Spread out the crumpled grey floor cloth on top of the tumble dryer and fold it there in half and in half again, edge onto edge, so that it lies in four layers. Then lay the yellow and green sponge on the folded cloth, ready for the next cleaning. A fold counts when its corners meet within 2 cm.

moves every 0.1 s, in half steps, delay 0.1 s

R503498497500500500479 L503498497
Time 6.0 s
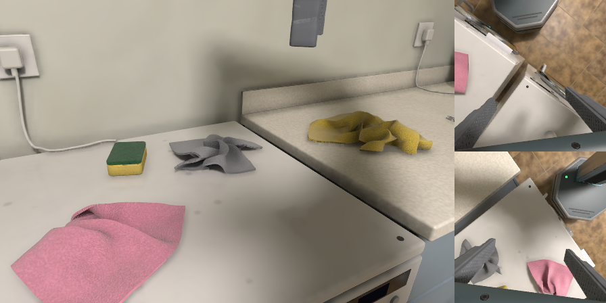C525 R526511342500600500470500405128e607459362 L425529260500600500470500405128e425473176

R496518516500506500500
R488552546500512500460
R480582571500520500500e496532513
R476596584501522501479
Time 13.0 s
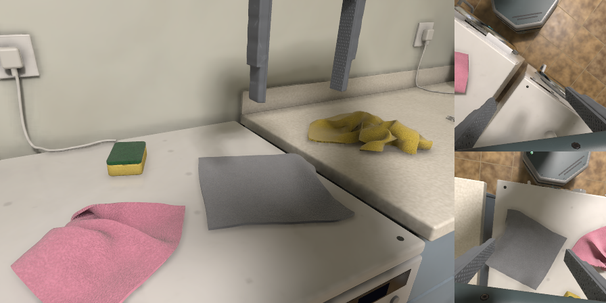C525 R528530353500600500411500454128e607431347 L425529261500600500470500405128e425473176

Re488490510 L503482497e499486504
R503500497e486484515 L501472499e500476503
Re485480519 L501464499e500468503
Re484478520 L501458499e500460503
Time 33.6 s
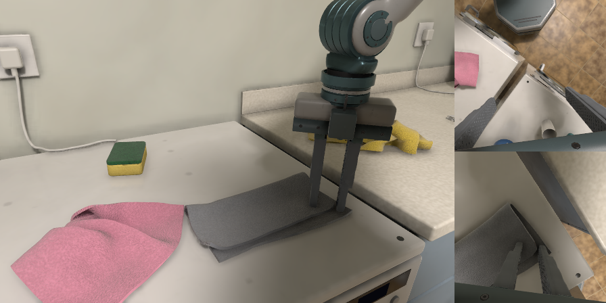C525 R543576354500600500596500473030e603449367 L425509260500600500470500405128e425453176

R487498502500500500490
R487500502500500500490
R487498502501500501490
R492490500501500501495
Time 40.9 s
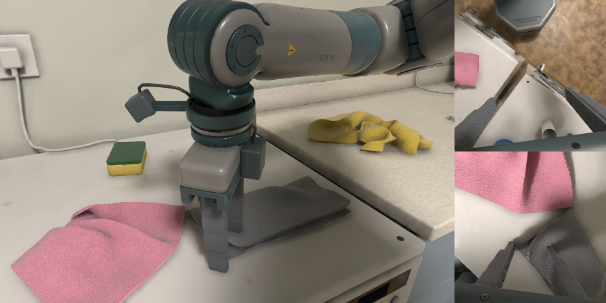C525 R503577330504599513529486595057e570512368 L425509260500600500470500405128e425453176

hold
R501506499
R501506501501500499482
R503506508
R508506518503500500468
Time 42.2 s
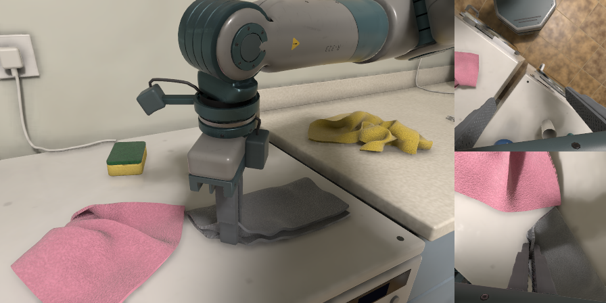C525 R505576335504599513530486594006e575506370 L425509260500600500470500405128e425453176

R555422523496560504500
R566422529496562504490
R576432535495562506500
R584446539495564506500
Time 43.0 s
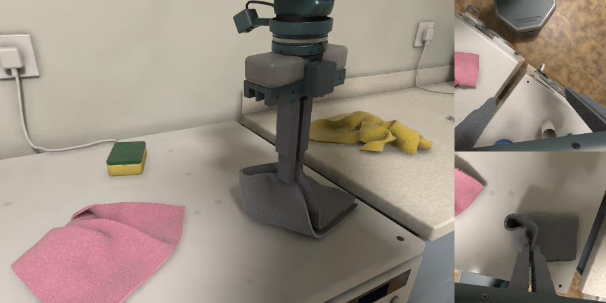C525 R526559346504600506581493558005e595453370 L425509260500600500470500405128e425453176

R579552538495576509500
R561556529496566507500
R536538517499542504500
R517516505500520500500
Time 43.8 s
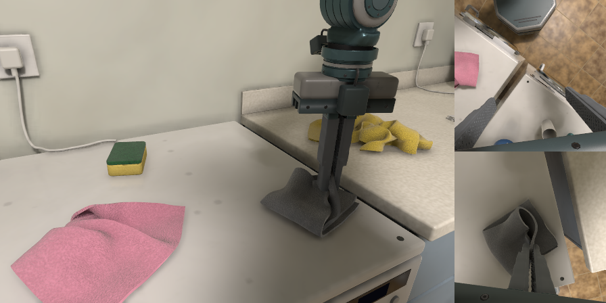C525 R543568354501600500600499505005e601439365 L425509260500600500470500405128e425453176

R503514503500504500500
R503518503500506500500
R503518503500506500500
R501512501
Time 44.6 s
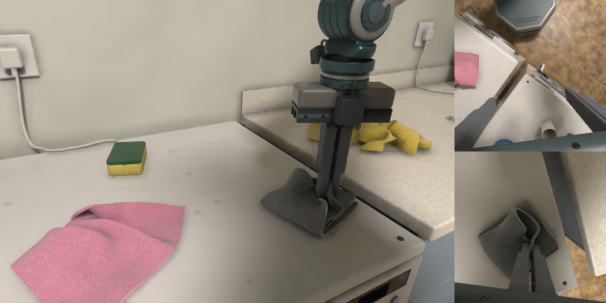C525 R543572355501600500600499502005e600443366 L425509260500600500470500405128e425453176

R510498498501500501517
R518498498501500501539
R525498499
R530496497500500500500
R540496499
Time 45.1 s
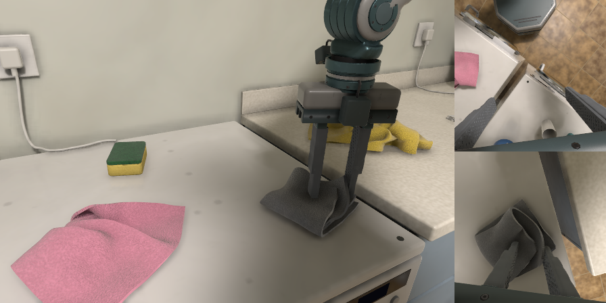C525 R545572355500600500600500502044e601441366 L425509260500600500470500405128e425453176

R550496500
R557496498
R555492499
R538466497
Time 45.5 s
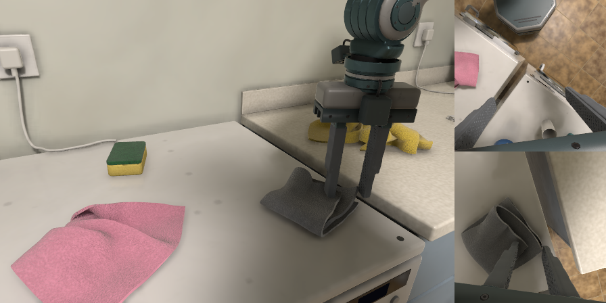C525 R553572355500600500600500502044e603436363 L425509260500600500470500405128e425453176

R515436495500500500539
R478406485
R445392474500500500540
R418382465500500500540
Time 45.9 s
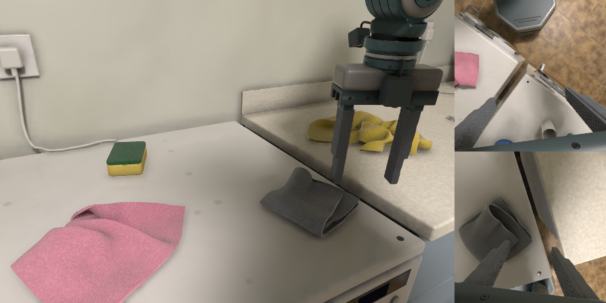C525 R556563355500600500600500502083e604425358 L425509261500600500470500405128e425453176

R409386462500500500527
R432416470
hold
R490484490
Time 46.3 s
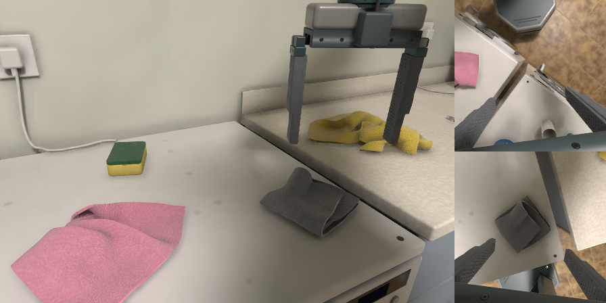C525 R542545350500600501600500501128e603418354 L425509260500600500470500405128e425453176

hold
hold
hold
hold
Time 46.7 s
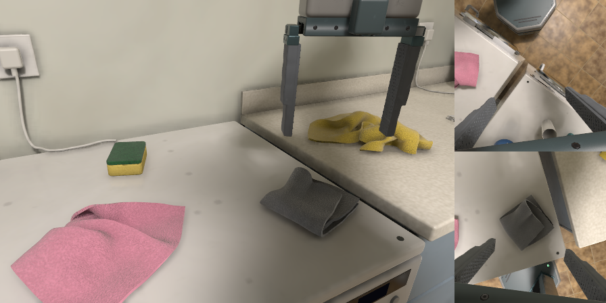C525 R541543349500600500600500501128e603417354 L425509261500600500470500405128e425453176

hold
hold
R500498497
hold
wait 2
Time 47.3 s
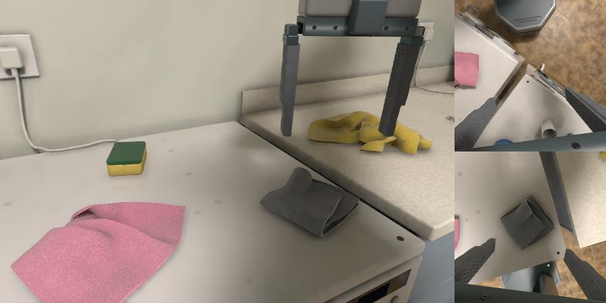C525 R541543349500600500600500501128e603418354 L425509260500600500470500405128e425453176

R516546515500494500460e487526520
R529592530500486500460
R537624537500484500460
R531624534500486500460
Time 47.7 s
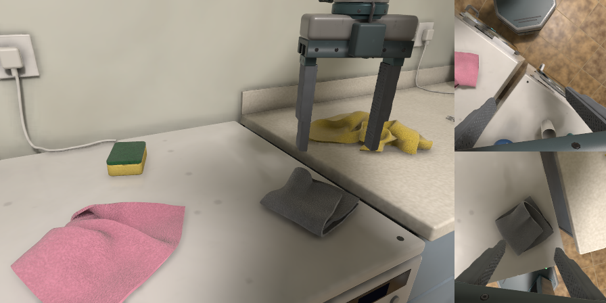C525 R543552352500600500600500506081e602421356 L425509260500600500470500405128e425453176

R522612520500492500460
R512594508501496499488
R506562500503498500500
hold
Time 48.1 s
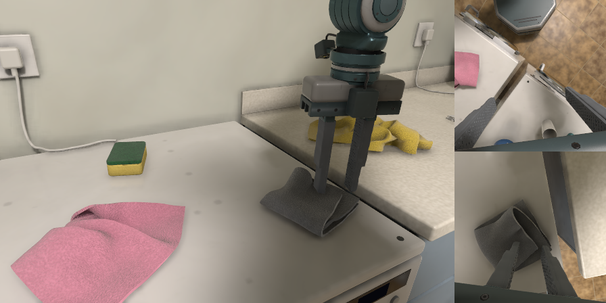C525 R546569356500600499599500511040e600436364 L425509261500600500470500405128e425453176

hold
hold
hold
hold
hold
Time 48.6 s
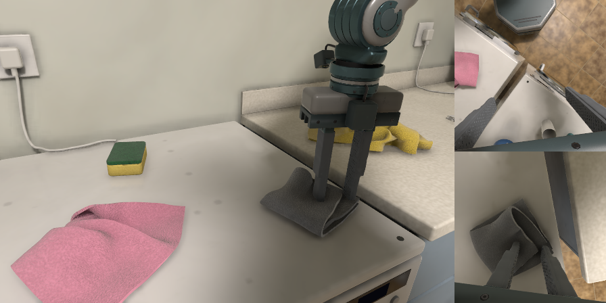C525 R546573356500600500599500511040e599440366 L425509260500600500470500405128e425453176

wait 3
R499498499500500500490
R494498497500500500490
R490498496500500500490
R487498496500500500490
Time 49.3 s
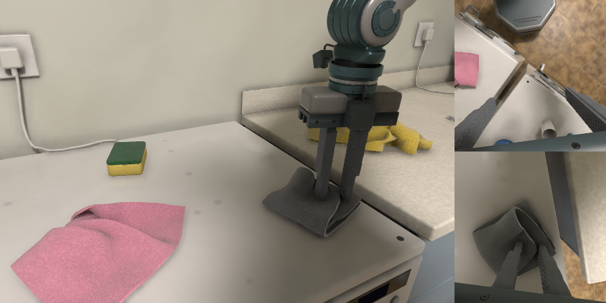C525 R546573356500600500599500511030e599440366 L425509260500600500470500405128e425453176

R486498495500500500490
R487498496500500500490
R491492497500500500490
R499482499500500500495
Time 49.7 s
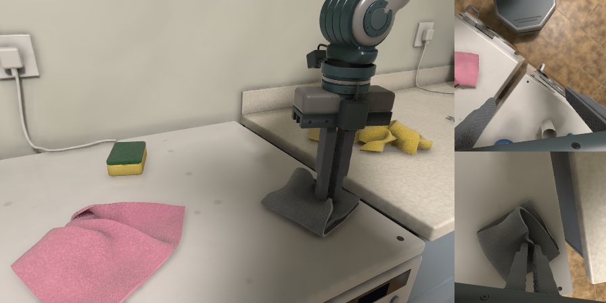C525 R543573356500600500599500511010e599442367 L425509260500600500470500405128e425453176

R507462498500500500495
R517446499500502500500
R530458500501508501500
R541484500500514500500
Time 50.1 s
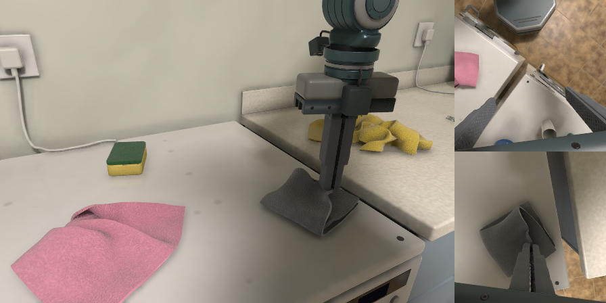C525 R545567356500600500599500510003e600437365 L425509261500600500470500405128e425453176

R535520500500512500500
R526540502
R511536500
hold
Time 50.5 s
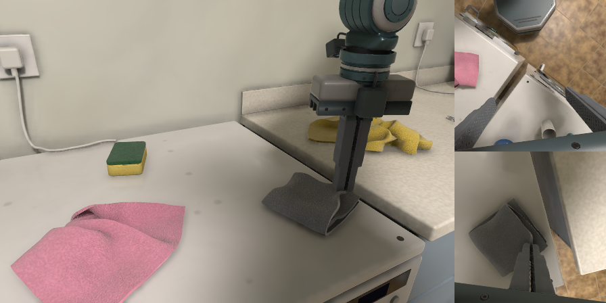C525 R550569356500600500600500505003e601434363 L425509260500600500470500405128e425453176

R503504497
hold
hold
hold
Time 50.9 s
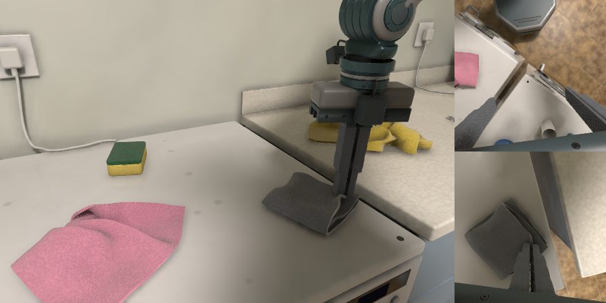C525 R550572356500600500600500505003e601436364 L425509260500600500470500405128e425453176

R510498498500502500518
R518498498500502500540
R525498499
R528498499
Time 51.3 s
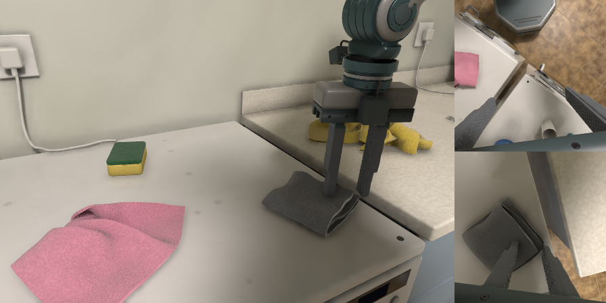C525 R552572356500600500600500504043e601436364 L425509261500600500470500405128e425453176

R538496500
R548496501e500472489
R557496501
R558492499
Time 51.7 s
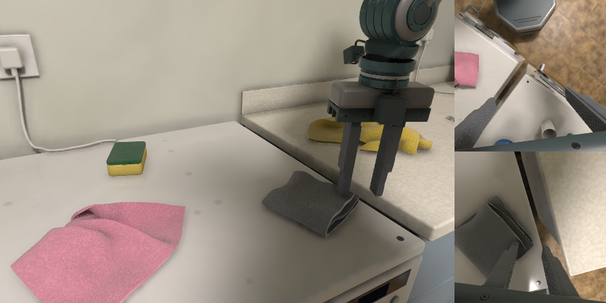C525 R558572357500600500600500504043e602432362 L425509260500600500470500405128e425453176

R540470499
R515444498500498500516
R476426497500496500500
R440418497500494500535e469440477
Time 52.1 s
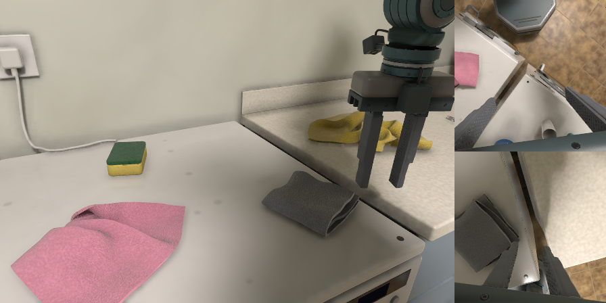C525 R564566357500600500600500504058e603424358 L425509261500600500470500405128e425453176

R408418494500492500500e463458487
R385420494500490500520e462474497
R375420493500490500500e463490507
R378424493500490500500e465498511
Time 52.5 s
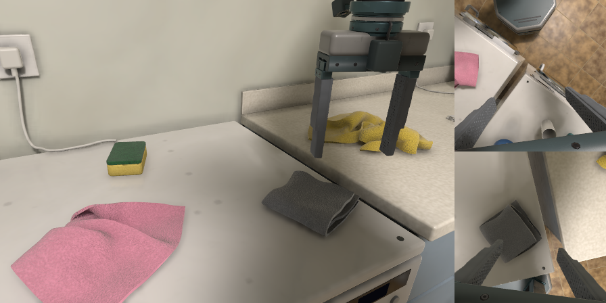C525 R548553357501600500600499509100e597416355 L425509260500600500470500405128e425453176

R413444493
hold
R487488496
hold
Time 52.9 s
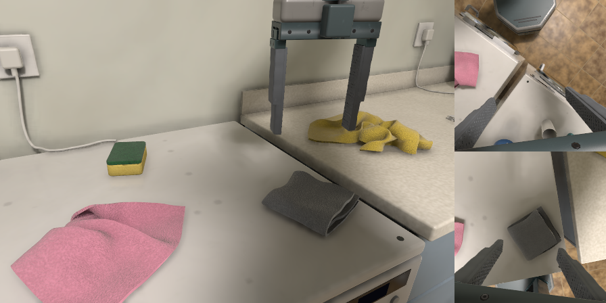C525 R534544356501600500599499512100e593415356 L425509261500600500470500405128e425453176

hold
hold
R531530496500502500473
R561560496500506500460
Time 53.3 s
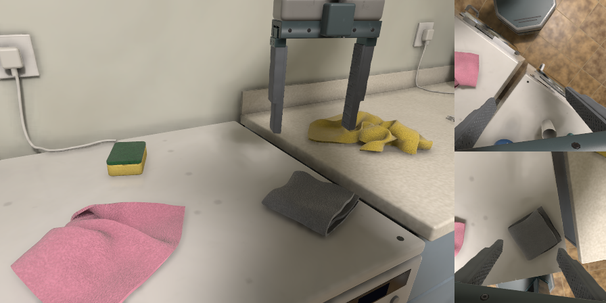C525 R534544357501600500599499512098e593415356 L425509260500600500470500405128e425453176

R585584494499510501464
R586588493501510501480
R570586492501508501500
R551582492
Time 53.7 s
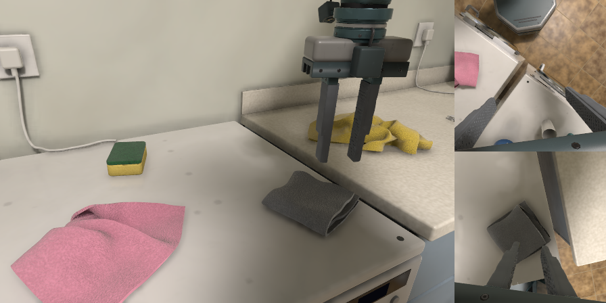C525 R547558356500600500600500507039e595419358 L425509261500600500470500405128e425453176

R528578496
R513570498
R506548497
R503524497
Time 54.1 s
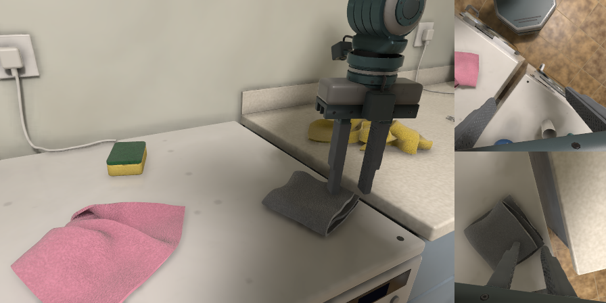C525 R552572356500600500600500506039e597431363 L425509260500600500470500405128e425453176

hold
hold
hold
hold
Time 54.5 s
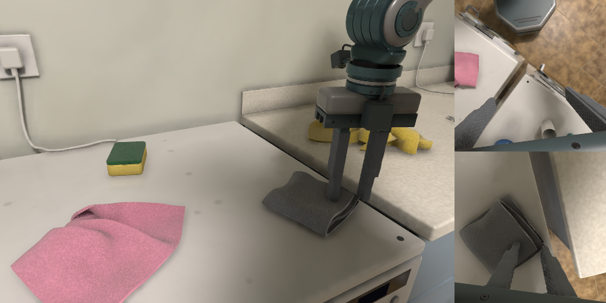C525 R552573355500600500600500506039e597434364 L425509260500600500470500405128e425453176

R496498499500500500487
R491498497500500500474
R489498498
R487498496500500500493
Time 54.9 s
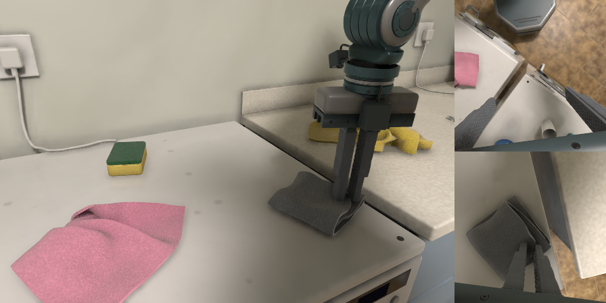C525 R551573356500600500600500506014e597435365 L425509260500600500470500405128e425453176

R487498496500500500493
R487498496
R491494497
R497486497
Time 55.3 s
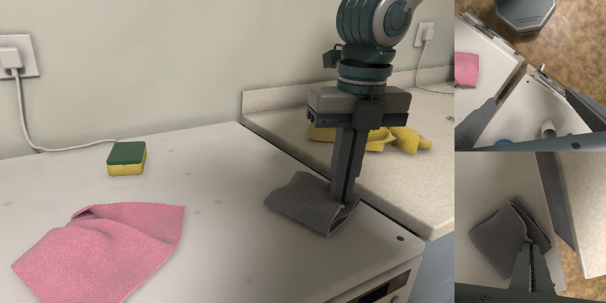C525 R549573355500600500600500506004e597436365 L425509260500600500470500405128e425453176

R501470499e493470490
R503452500
R507444504
R510450507
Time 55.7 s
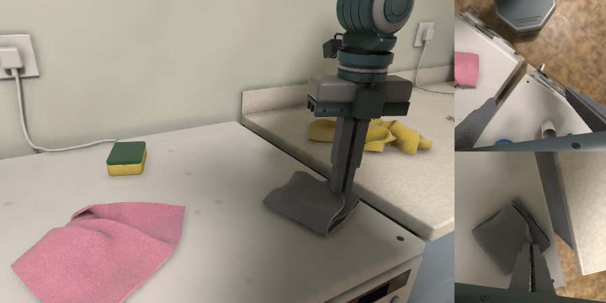C525 R548569356500600500600500506004e596432364 L425509261500600500470500405128e425453176

R515484511
R516518512
R513542509
R509548505
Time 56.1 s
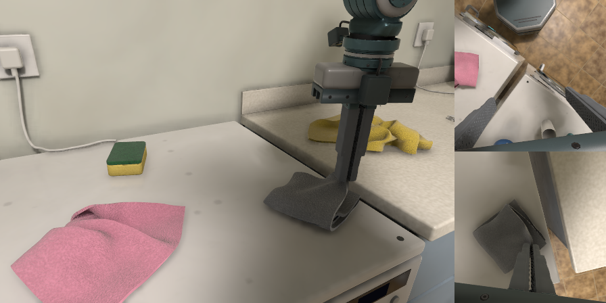C525 R550566358500600500600500506004e596426361 L425509260500600500470500405128e425453176

R506534500
hold
hold
hold
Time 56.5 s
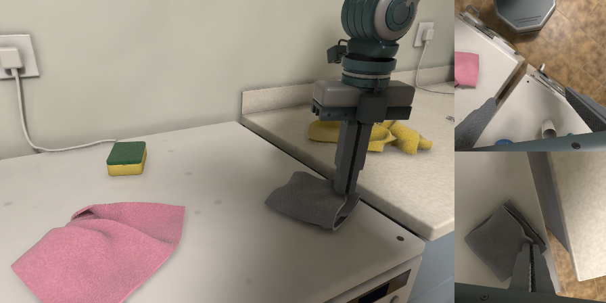C525 R551572358500600500600500506004e597432364 L425509261500600500470500405128e425453176

hold
R501500499
hold
R503498497500500500518
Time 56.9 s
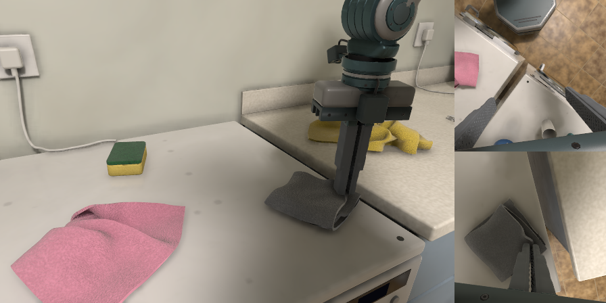C525 R551572358500600500600500506004e597432364 L425509260500600500470500405128e425453176

R510498498
R518496498500500500526
R525498499
R530498500
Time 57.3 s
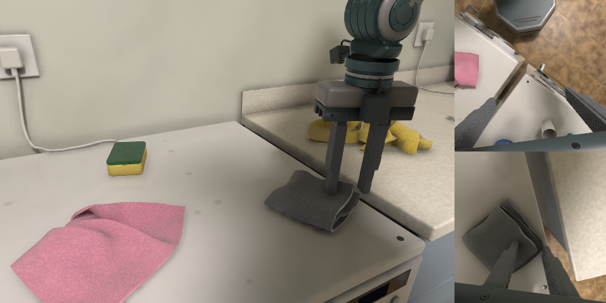C525 R553572358500600500600500506044e597432364 L425509260500600500470500405128e425453176

R538498500
R548496501
R557496501e500474489
R555490502
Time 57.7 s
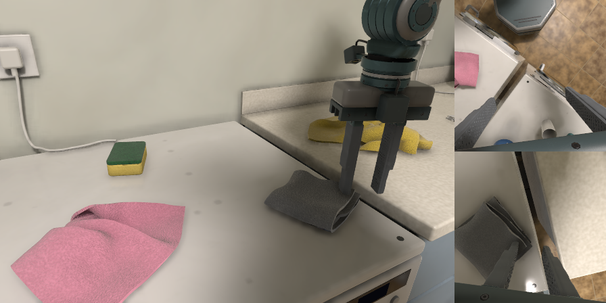C525 R559572359500600500600500506044e598429362 L425509260500600500470500405128e425453176

R538466500
R510440501500500500517
R463424501
R418424506501496499523e446442482
